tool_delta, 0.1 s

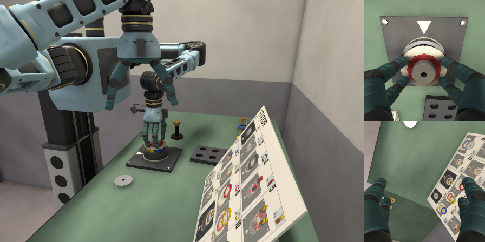R -84 131 481, 0 100 0, 97 0 25, 112, tips 19 -66 131, 19 66 131, -19 66 131, -19 -66 131. L -99 373 796, -1 100 0, 24 0 97, 50, tips 19 33 131, 19 -33 131, -19 -34 131, -19 33 131. Base. Camera 451, 0 35 94, 100 0 0

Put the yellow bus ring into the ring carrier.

R500500500t500500500i500500500m500500500r500500500 L500500489500500500501t499501500i500499500m500499500r500501500 B500500500
